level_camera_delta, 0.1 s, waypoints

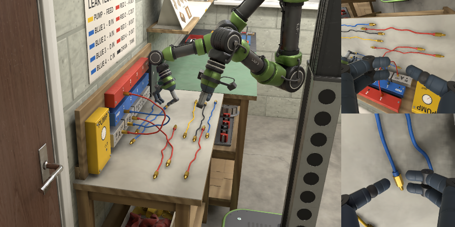R -12 730 1789, -7 100 5, -84 -9 53, 24, tips 0 -21 130, 12 20 130, -12 20 130. L 121 500 1250, -15 90 42, -35 34 -87, 24, tips 0 21 129, 12 -20 130, -12 -20 130. Base. Camera 1614, 1 40 92, 100 -2 0

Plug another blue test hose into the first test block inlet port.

R501527499500499500501t500500500i500500500m500500500 L500500500500500500501t500500499i500500499m500500500 B500499500
